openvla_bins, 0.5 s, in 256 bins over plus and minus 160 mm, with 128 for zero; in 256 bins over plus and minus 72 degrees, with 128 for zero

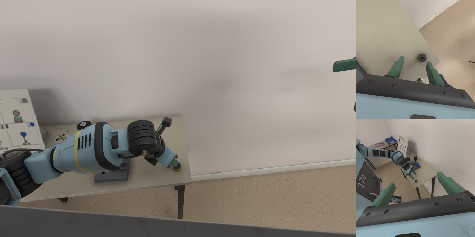R 308 -62 293, -86 7 50, 31 -71 63, 110. L -35 141 595, 27 44 86, 74 48 -48, 57. Base. Head 4 46. Camera 601, 0 -70 -72

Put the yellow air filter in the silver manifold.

128 128 128 128 128 128 255 148 142 138 130 126 124 132 128 128 128 128 128
